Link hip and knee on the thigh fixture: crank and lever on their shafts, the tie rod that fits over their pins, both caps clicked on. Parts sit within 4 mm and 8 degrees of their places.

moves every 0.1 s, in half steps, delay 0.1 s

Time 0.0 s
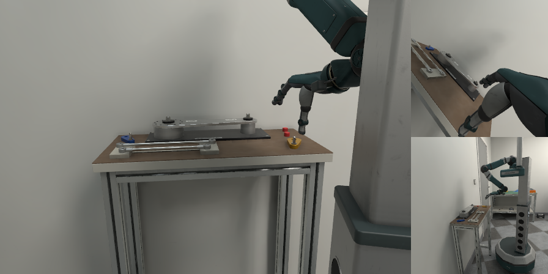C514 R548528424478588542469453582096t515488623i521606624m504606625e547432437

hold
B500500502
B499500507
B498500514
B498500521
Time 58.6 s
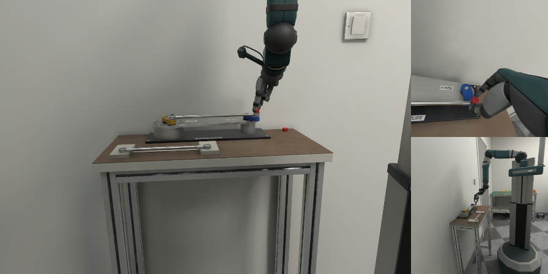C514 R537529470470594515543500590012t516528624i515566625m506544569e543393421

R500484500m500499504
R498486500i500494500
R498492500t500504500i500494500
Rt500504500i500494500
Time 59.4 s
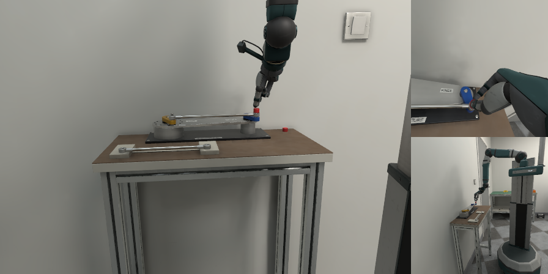C514 R537526470470594515543500590000t515537624i516554626m506543574e543391420

R500506500t500504500
R500508500t500501500i500499500
R500514500t501504499i501495499m500500499
R500520500t501505498i501494498m500500497
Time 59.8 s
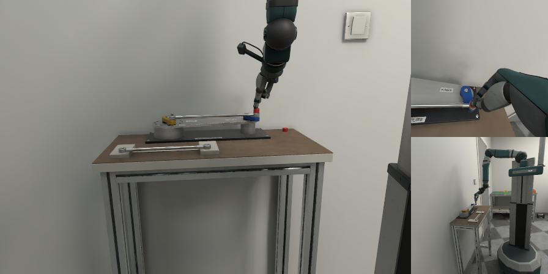C514 R537527470470594515543500590000t515539625i517552626m506543574e543393420

R500524498t500508497i501492497
R500528498t500510497i501491497m500500497
Rt500511496i501490496m500500497
Rt501512496i502489496m500500497
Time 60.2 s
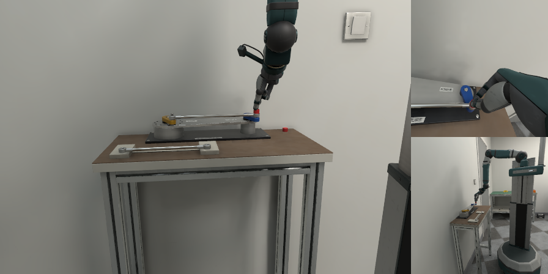C514 R537528470469594516543499590000t516538625i517551625m506544570e543394421

Rt501513496i502488496m500500497
hold
Rt501514495m500500497
hold
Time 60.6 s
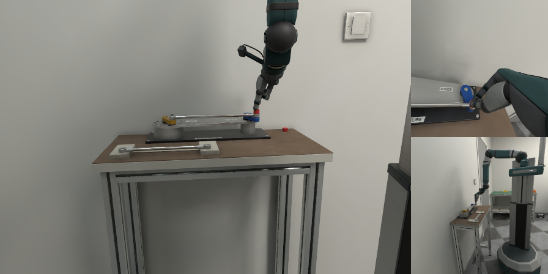C514 R537528470469594515543499590000t516538625i517550625m506544567e543394421

R502522502m500500497
R506512504
R520508514498504500500t501513496i502491496m500501499
R546510533500508500500t500505498i500500499m500500503
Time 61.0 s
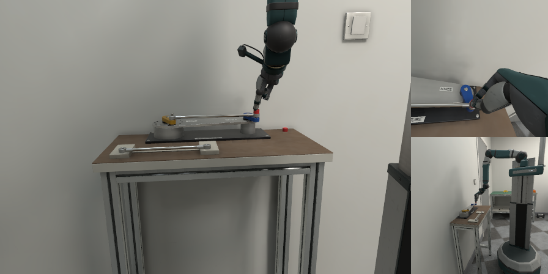C514 R537528470470594515543500590000t516536625i517548625m506544564e544393421

R571516551500512500500t498495499i497518503m500499507
R587528565500516498500t496495498i497526503m500498508
R595542571502516498500i497523502m500500506
R599550567504514498500t487524498i499514499m500501504
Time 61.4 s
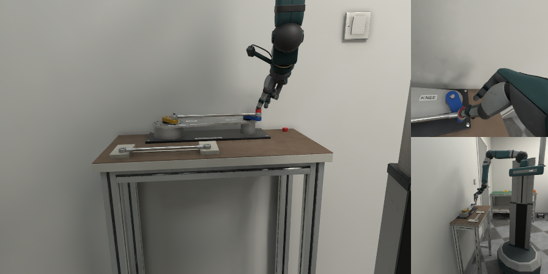C514 R548530480470594515551502586043t531493623i515561627m506542571e551398421

R597554561506512496500t479546500i500505499
R585570549506508494500t483550497
R554550523t497511498
R526528500t501496502
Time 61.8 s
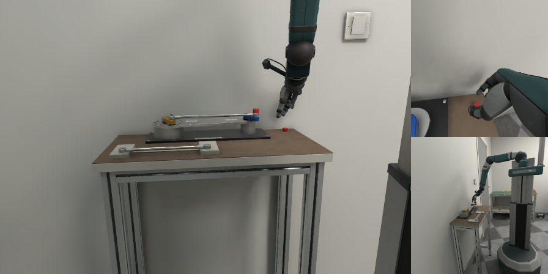C514 R563541491472594517558502582009t513532621i515569626m506544574e558412421

R514516496504502498500t502492503
R508510502
Rt501497501
hold
